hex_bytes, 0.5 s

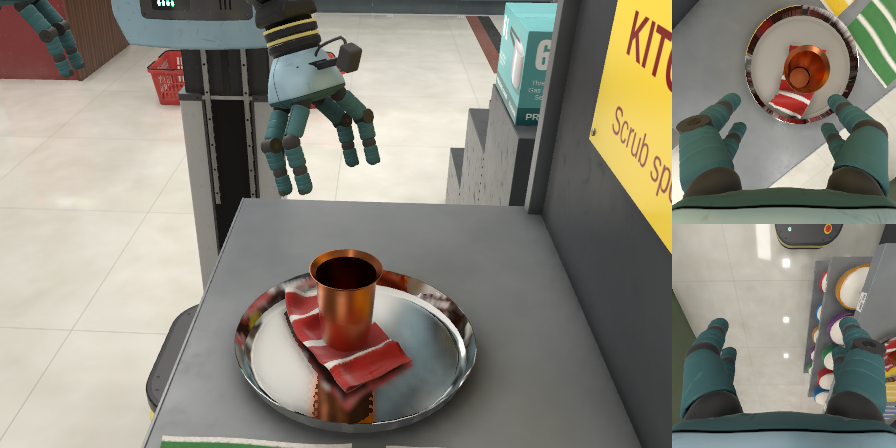R -421 248 870, 0 100 0, 100 0 -6, 112, tips 19 -66 131, 19 66 131, -19 66 131, -19 -66 131. L -8 316 681, 26 93 -27, -71 0 -70, 90, tips 18 53 131, 19 -53 131, -19 -53 131, -19 53 132. Camera 507, 0 50 87, 100 0 0

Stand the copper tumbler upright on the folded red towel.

done
